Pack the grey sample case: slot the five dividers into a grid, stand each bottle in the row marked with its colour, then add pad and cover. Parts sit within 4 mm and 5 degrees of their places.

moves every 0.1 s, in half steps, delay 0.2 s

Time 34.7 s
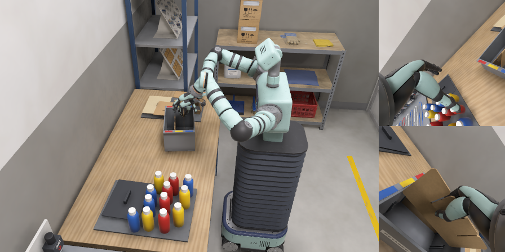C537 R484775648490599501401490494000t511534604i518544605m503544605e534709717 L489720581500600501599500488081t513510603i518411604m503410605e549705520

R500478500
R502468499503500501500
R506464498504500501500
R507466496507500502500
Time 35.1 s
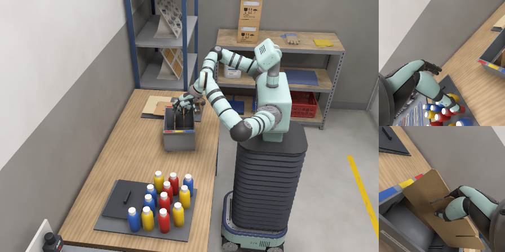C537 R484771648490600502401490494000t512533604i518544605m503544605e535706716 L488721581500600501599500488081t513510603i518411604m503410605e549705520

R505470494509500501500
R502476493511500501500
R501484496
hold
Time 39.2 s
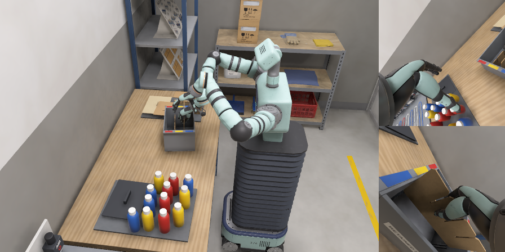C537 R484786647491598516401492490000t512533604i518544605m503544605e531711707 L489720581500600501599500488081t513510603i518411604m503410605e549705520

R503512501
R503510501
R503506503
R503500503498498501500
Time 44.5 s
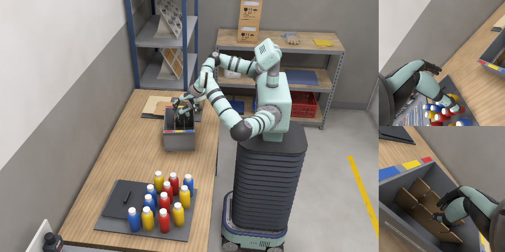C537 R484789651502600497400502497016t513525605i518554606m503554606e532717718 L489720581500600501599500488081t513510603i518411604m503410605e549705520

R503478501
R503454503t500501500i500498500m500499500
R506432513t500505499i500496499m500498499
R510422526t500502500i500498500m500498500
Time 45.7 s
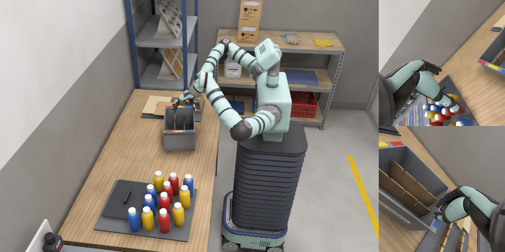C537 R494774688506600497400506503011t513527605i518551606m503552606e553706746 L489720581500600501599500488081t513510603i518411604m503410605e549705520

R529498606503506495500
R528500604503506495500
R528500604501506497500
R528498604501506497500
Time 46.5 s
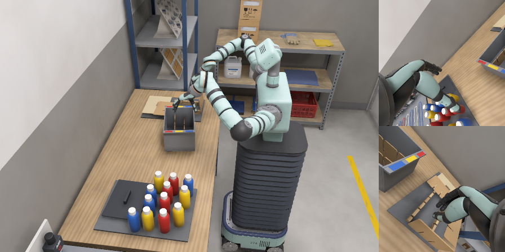C537 R506775733511599497401511510011t513527605i518551606m503552606e587709765 L489720581500600501599500488081t513510603i518411604m503410605e549705520

R517538562
R511548536501502497500
R508546519
R504540507
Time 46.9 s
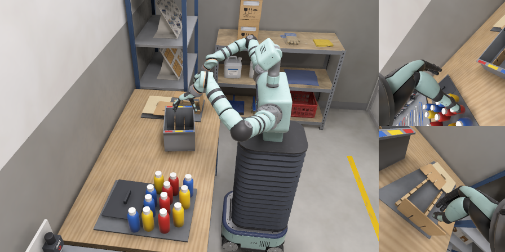C537 R509783745512599497402512513011t513527605i518551606m503552606e593711767 L489720581500600501599500488081t513510603i518411604m503410605e549705520

R503522501
hold
hold
hold
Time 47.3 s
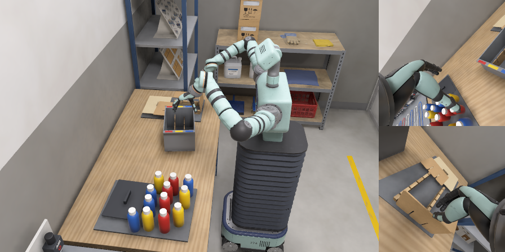C537 R509789746512599497402513513011t513527605i518551606m503552606e591713767 L489720581500600501599500488081t513510603i518411604m503410605e549705520

hold
hold
R501496497
R501496496
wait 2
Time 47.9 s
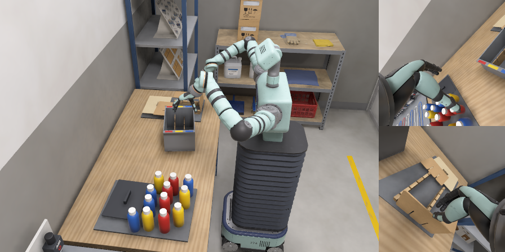C537 R509788746512599497402513513011t513527605i518551606m503552606e591713767 L489720581500600500599500488081t513510603i518411604m503410605e549705520

hold
R504504499501500502500
R506512498
R508516498501500502500
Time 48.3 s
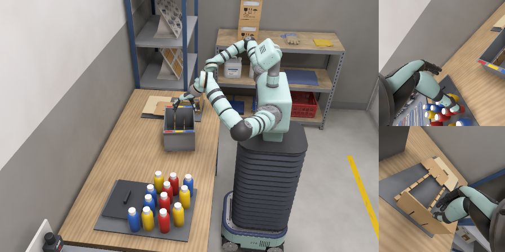C537 R509789746512599497402512513011t513527605i518551606m503552606e591713767 L489720581500600501599500488081t513510603i518411604m503410605e549705520

R506516498501500504500
R506516498
R506518498
R506518498
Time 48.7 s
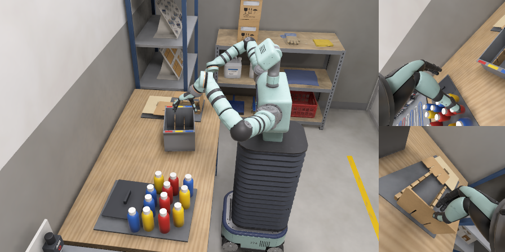C537 R510793745510599498401510513011t513527605i518551606m503552606e591714767 L489720581500600500599500488081t513510603i518411604m503410605e549705520

R504520499
R504518499
R504516499
R504508499
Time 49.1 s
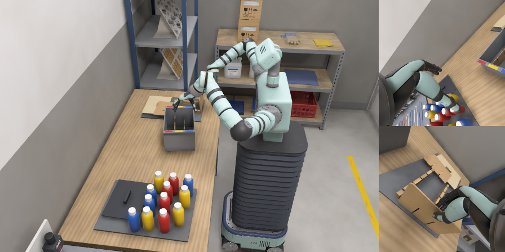C537 R511799745510599498401510513011t513527605i518551606m503552606e589715768 L489720581500600501599500488081t513510603i518411604m503410605e549705520

hold
hold
Rt500503500i500496500m500496500
Rt500505500i500494500m500494500
Rt500505500i500493500m500494500
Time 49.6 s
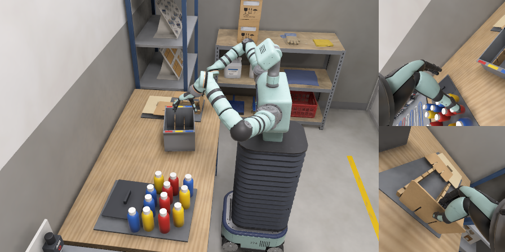C537 R511799745510599498401510513010t513528605i518551606m503551606e589716768 L489720581500600501599500488081t513510603i518411604m503410605e549705520

Rt500505500i500493499m500494499
Rt500505500m500495499
Rt500503499m500499499
Rt501510496i499494497m501498498
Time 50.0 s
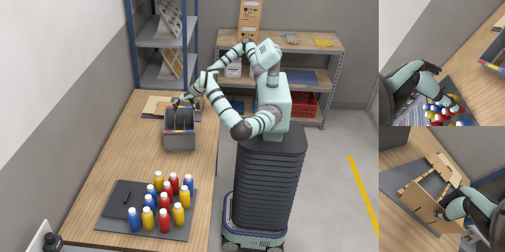C537 R511799745510599498401510513000t513532605i518544606m503544606e589716768 L489720581500600500599500488081t513510603i518411604m503410605e549705520

Rt502515494i499490496m501496498
Rt502515494m500495498
R502494499i498490496
R502484499m500494497
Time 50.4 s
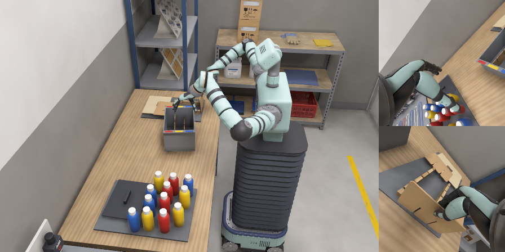C537 R511799745510599498401510513000t513533604i519543606m504545605e589716768 L489720581500600500599500488081t513510603i518411604m503410605e549705520

R501468497
R501450497
R502434499
R502414499
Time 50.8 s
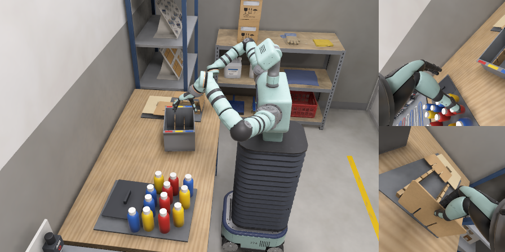C537 R511793745510599498401510513000t513533604i516544606m503544605e591714768 L489720581500600500599500488081t513510603i518411604m503410605e549705520

R501400497
R501392497
R500390492500504500500
R492398475500514500500
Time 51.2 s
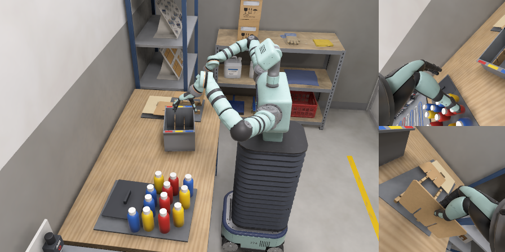C537 R511776745510600498401510513000t513533604i516544606m503544605e598710767 L489720581500600500599500488081t513510603i518411604m503410605e549705520

R483410457501524502500e469474489
R475436441501530502500t501515494i500489496m501496498
R473462433501536504500
R472482431501538504500
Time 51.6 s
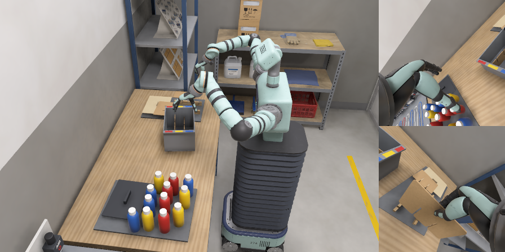C537 R507754737508600497405509529000t513533604i516544606m503544605e593705765 L489720581500600500599500488081t513510603i518411604m503410605e549705520

R472490431501536504500
R474496430501536504500
R474498430501536504500
R475498432501536504500
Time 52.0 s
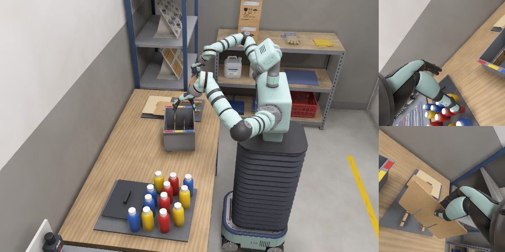C537 R501752724505600496415506552000t512533604i516544606m504544605e576701759 L489720581500600500599500488081t513510603i518411604m503410605e549705520

R473496433501538504500
R472496431500538506500
R474498430500536506500
R475498432501536504500
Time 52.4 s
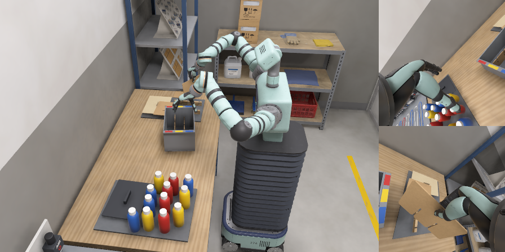C537 R494752707500600495435503576000t512533604i516544606m504544605e559697746 L489720581500600500599500488081t513510603i518411604m503410605e549705520

R475498432501536504500
R475498432499536504500
R473496433500536506500
R473496433502536506500
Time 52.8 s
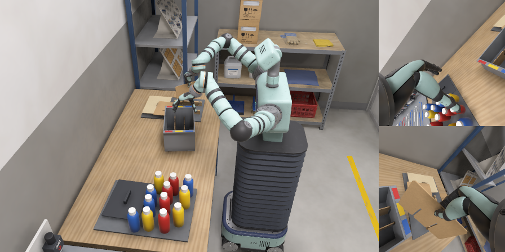C537 R488752693497600496456502590000t512533604i516544606m504544605e545695729 L489720581500600500599500488081t513510603i518411604m503410605e549705520

R475498432501538504500
R475498432499536504500
R477500438500534506500
R484512455499526504500
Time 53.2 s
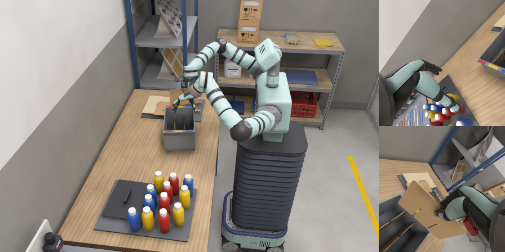C537 R481752678493600499483500599000t512533604i516544606m504544605e537696708 L489720581500600500599500488081t513510603i518411604m503410605e549705520

R490522476499514503500
R498516492501506502500
hold
R503498503
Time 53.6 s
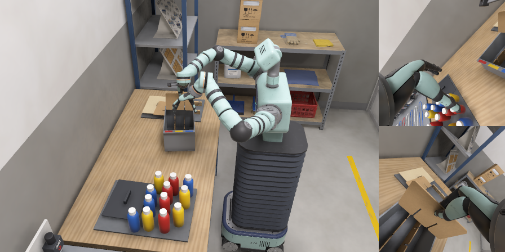C537 R477756669491600500500500600000t512533604i516544606m504544605e534700697 L489720580500600501599500488081t513510603i518411604m503410605e549705520

hold
hold
hold
hold
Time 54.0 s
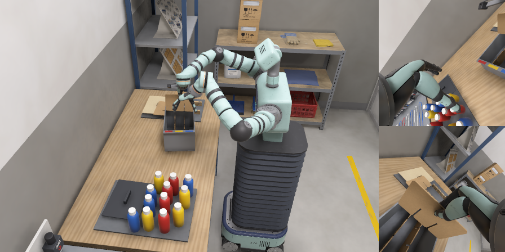C537 R477756669491600500500500600000t512533604i516544606m504544605e533700697 L489720581500600501599500488081t513510603i518411604m503410605e549705520

R504498505
Ri501488495m500497499
hold
Ri500489495
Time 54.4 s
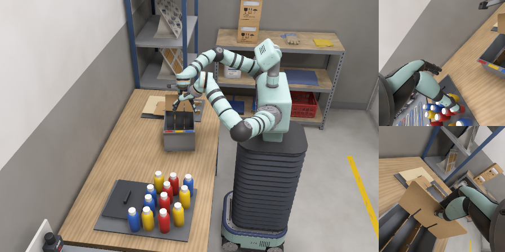C537 R477756669491600500500500600000t512533604i516544606m504544605e533700698 L489720581500600501599500488081t513510603i518411604m503410605e549705520

Ri498493497m500494497
R503498501500502500500
R503498501504504501500
R503500501508506500500i499491496
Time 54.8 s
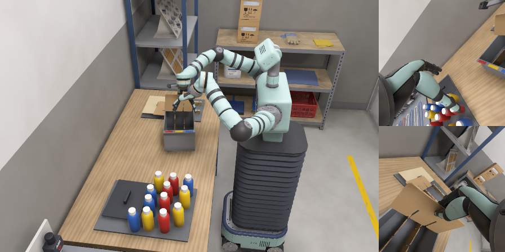C537 R478756669491600500500500600000t512533604i519543606m504545606e533700697 L489720581500600501599500488081t513510603i518411604m503410605e549705520

R502500499508508500500
R504502499510508499500
R504502499510506499500
R502502499508506500500
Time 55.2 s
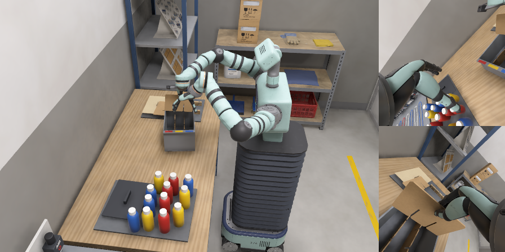C537 R478757669492599508506493600000t512534604i519543605m503545606e533700692 L489720581500600501599500488081t513510603i518411604m503410605e549705520

R503502501508506500500
R503506501506504500500
R503514501
R503514503
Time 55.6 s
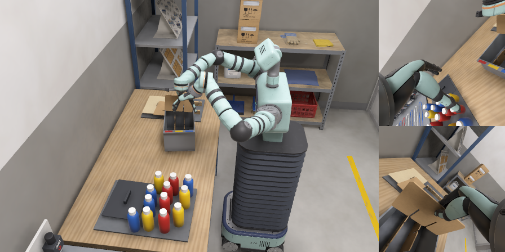C537 R477758669493599514510487599000t512534604i519543605m504545606e533702687 L489720581500600501599500488081t513510603i518411604m503410605e549705520

R505508503
R508504504
R511502503t503514494i498492497
R511500503
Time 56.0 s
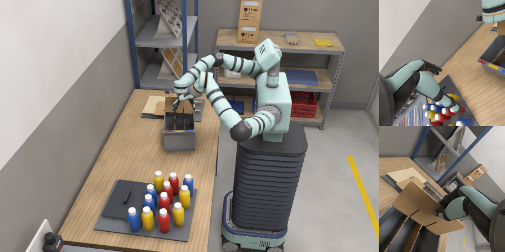C537 R478761669493599514510486599000t512534604i519543605m503545606e532703688 L489720581500600501599500488081t513510603i518411604m503410605e549705520

R507500502
R503504501t502513495i499489496
R501510502
R501514502
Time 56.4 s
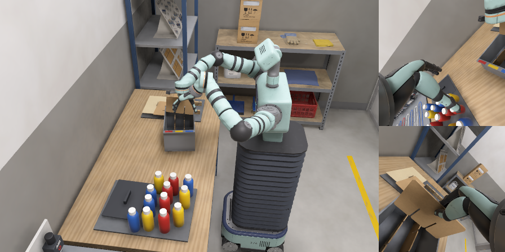C537 R479762669493599514510487599000t513534604i518544606m504545606e532703689 L489720581500600501599500488081t513510603i518411604m503410605e549705520

R499518503499500498500
R497524503500500494500i498491496
R492530502501500489500
R492528500499500490500
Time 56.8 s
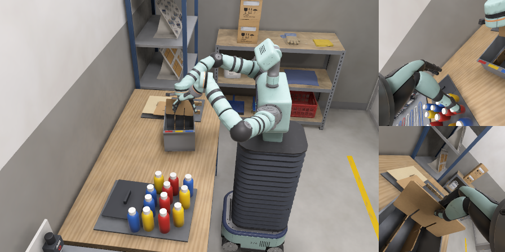C537 R478766669494599514510486599000t513533604i519543606m504545606e531707687 L489720581500600501599500488081t513510603i518411604m503410605e549705520

R498516501500500494500
R501504502
hold
hold
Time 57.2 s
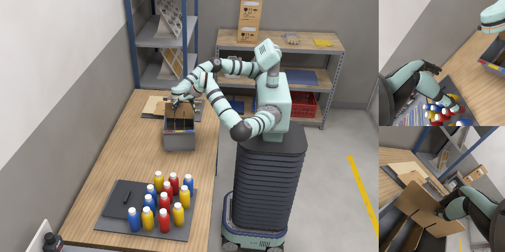C537 R476771669501599515509485598000t513533604i518544606m504545606e530711684 L489720581500600501599500488081t513510603i518411604m503410605e549705520

hold
hold
R503498501500498500500
R503500501502494499500
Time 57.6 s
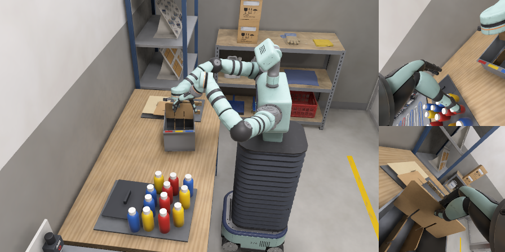C537 R476771669500599515509485598000t513533604i518544606m504545606e530711684 L489720581500600501599500488081t513510603i518411604m503410605e549705520

R505498503502494499500
R505498503502494499500
R503498503502492499500
R503500501502492499500
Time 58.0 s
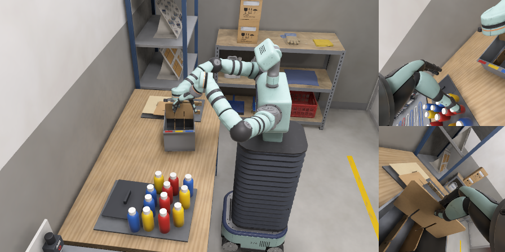C537 R476772669500599516505484599000t513533604i518544606m504545606e530711684 L489720581500600501599500488081t513510603i518411604m503410605e549705520

R503502501
R503506501503496501500
R503510503
R505516503
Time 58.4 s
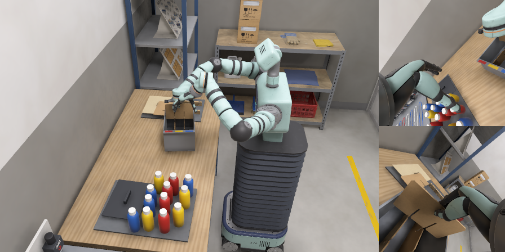C537 R476773669500598518500482598000t513533604i518544606m504545606e530711684 L489720581500600501599500488081t513510603i518411604m503410605e549705520

R503518503
R503514501
R503506501e498514501
Re497514503
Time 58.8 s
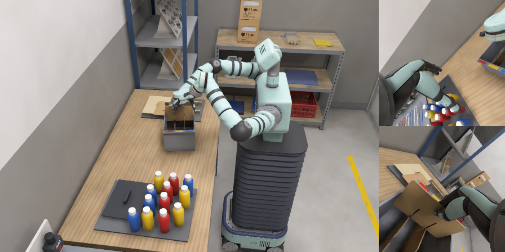C537 R476777669499598518500482598000t513533604i518544606m504545606e530714684 L489720581500600501599500488081t513510603i518411604m503410605e549705520

R503498503
hold
hold
hold
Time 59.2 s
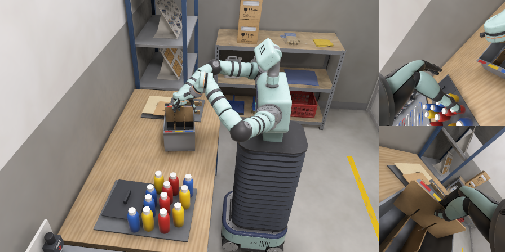C537 R476777669499598518500482598000t513533604i518544606m504545606e529715685 L489720581500600501599500488081t513510603i518411604m503410605e549705520

R503516501
R503536501
R503546503
R503550503
R505554503498500501500
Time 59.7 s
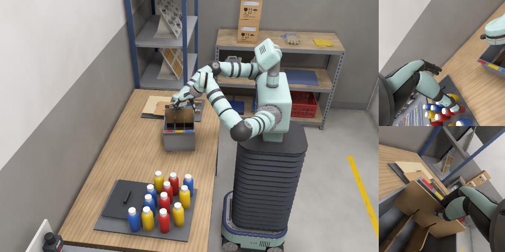C537 R476784669500598518500482598000t513533604i518544606m504545606e529720685 L489720581500600501599500488081t513510603i518411604m503410605e549705520

R503552503
R503544501
R503534501
R503524503
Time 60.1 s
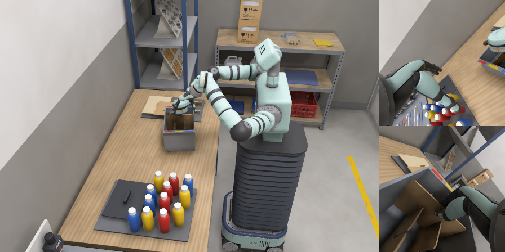C537 R476796669500598518500483598000t513533604i518544606m504545606e528728684 L489720581500600501599500488081t513510603i518411604m503410605e549705520

R503518503
R503508501
hold
hold
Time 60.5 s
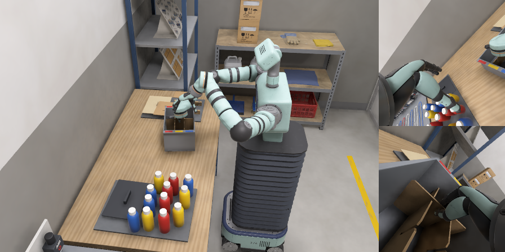C537 R476801669500598518500482598000t513534604i518544606m504545606e528732683 L489720581500600501599500488081t513510603i518411604m503410605e549705520

hold
Rt501507497i499495498m500497498
Rt500499500i500499500m500499500
Ri500501500m500501500
Rt500499500i500502500m500502500
Rt500498500i500503500m500503500
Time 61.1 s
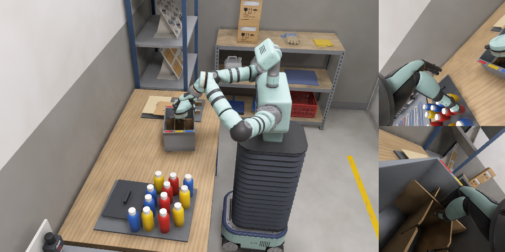C537 R476801669499598517500483598001t513532604i518545606m503546606e528732683 L489720581500600501599500488081t513510603i518411604m503410605e549705520

Rt500497500i500503500m500503500
Rt500495500i500506499m500505500
Rt500497500
hold
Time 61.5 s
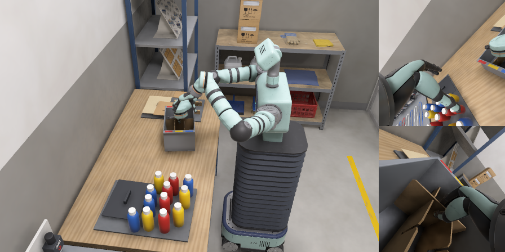C537 R476801669499598517500483598009t513528604i518549605m503550606e528732683 L489720581500600501599500488081t513510603i518411604m503410605e549705520

Ri499501500
hold
hold
R505480503
R505458503
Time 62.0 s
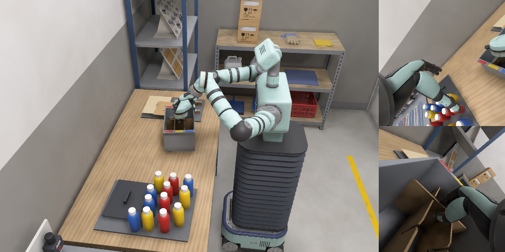C537 R476801669499598517500483598011t513527604i517551605m503552606e528732683 L489720581500600501599500488081t513510603i518411604m503410605e549705520

R503438501
R503424501
R503416501
R503408503
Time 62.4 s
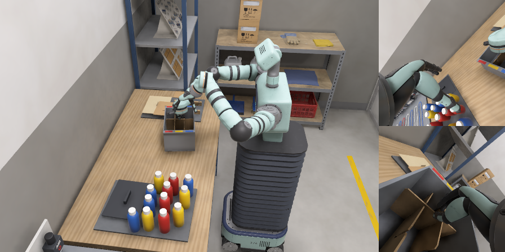C537 R476789669499598517500483598011t513527604i517551605m503552606e528722685 L489720581500600501599500488081t513510603i518411604m503410605e549705520

R503400503e511442501
R504394505
R505394511500496500500
R507396523500492500500t500497500i500503500m500503499
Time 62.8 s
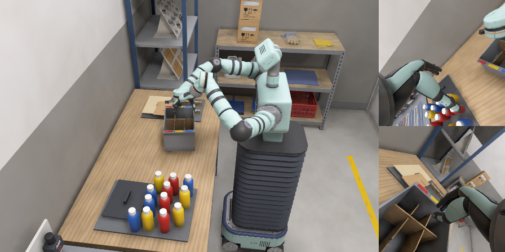C537 R476765669499599517500483599011t513527604i517551605m503552606e531708686 L489720581500600501599500488081t513510603i518411604m503410605e549705520

R513414550500482500500t500496500
R519436574502472499500i500503500m500503500
R521464590501468497500e529462608
R522484598499466498500
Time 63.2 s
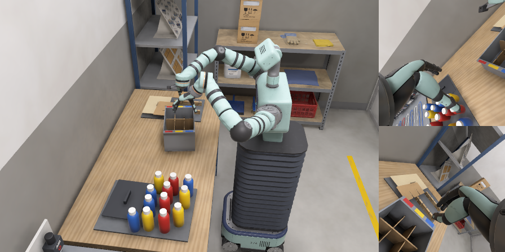C537 R479748681496598517483482597018t513524604i517554605m503555605e537692698 L489720580500600501599500488081t513510603i518411604m503410605e549705520

R521496596500464500500
R521498590500466500500
R518498572500472500500
R513496550500480500500
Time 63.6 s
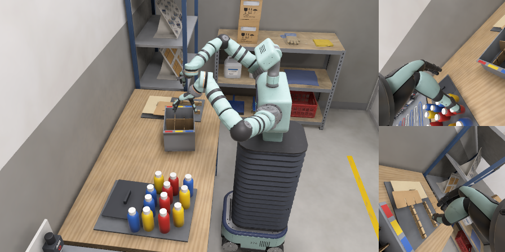C537 R483748699492598516461482590018t513524604i517555605m503555605e546689723 L489720581500600501599500488081t513510603i518411604m503410605e549705519

R508496527
hold
hold
hold
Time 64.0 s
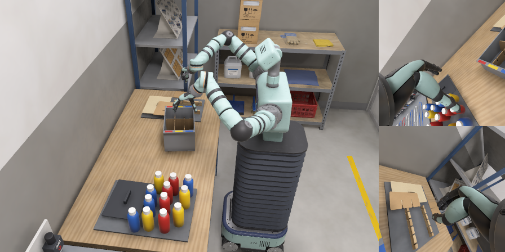C537 R484748706491598515453483586018t513524604i517555605m503555605e551689731 L489720581500600501599500488081t513510603i518411604m503410605e549705520

R503498501
R504502499497500499500
R504512492487502500500
R503528482475504501500e495520512
